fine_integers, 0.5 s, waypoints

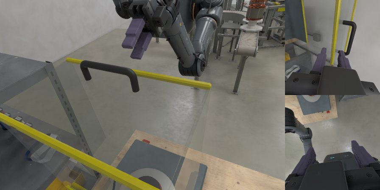R 392 6 1809, 0 0 -100, 0 -100 0, 94. L 687 190 1622, 85 -3 -52, 52 -10 85, 32. Base. Camera 1025 413 1784, -68 -43 -60, -47 88 -10
39192,564,180865,31413,2,7,9400,68719,19050,162151,16959,15114,9225,3174,0,0,0

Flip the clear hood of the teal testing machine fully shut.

39197,557,180875,31416,1,0,9400,72556,18569,165650,15863,15820,9168,3174,-2,-1,0
